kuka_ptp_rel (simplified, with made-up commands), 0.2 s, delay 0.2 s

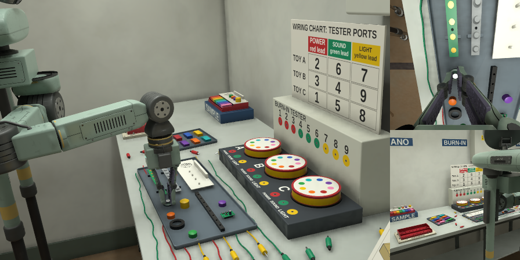R joints 103 91 -85 117 -87 94 -76, 536 -303 27, 0 0 -100, 100 1 0, 9. Torso joints 618. Base. Camera 420 -1267 522, 20 93 -31, 97 -24 -9

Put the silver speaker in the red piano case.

PTP_REL {A1 -0.19, A2 1.32, A3 2.00, A4 -0.58, A5 2.05, A6 1.23, A7 -0.09}
GRIP(6.6)
